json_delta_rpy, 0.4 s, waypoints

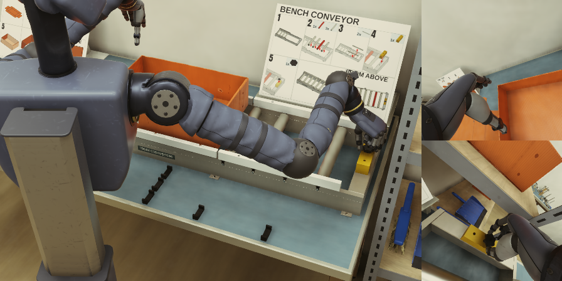R 288 -757 123, 0 0 -100, -38 -92 0, 14, tips 8 28 124, 21 68 126, 6 45 70, -10 42 62, -22 41 56. L 587 -86 334, 0 0 -100, -100 0 0, 96, tips 15 12 123, 21 -106 124, 4 -106 125, -13 -107 122, -28 -104 102. Base. Camera -959 -361 1132, 78 3 -62, 3 -100 -2

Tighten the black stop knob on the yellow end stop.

{"right": {"position": {"x": 0.1, "y": 0.6, "z": 0.5}, "rotation": {"roll": 0.1, "pitch": 0.0, "yaw": -0.1}, "grip": 0.18, "thumb": {"thumb_x": 7.4, "thumb_y": -4.6, "thumb_z": -0.1}, "index": {"index_x": -6.8, "index_y": 3.4, "index_z": -0.1}, "middle": {"middle_x": 0.0, "middle_y": 0.0, "middle_z": -0.8}, "ring": {"ring_x": 0.0, "ring_y": 0.0, "ring_z": -0.4}, "little": {"little_x": 0.3, "little_y": 0.0, "little_z": -0.4}}, "left": {"position": {"x": 0.1, "y": 0.5, "z": 0.0}}, "base": {"forward": 0.2, "left": 0.0, "turn_left": 0.0}}
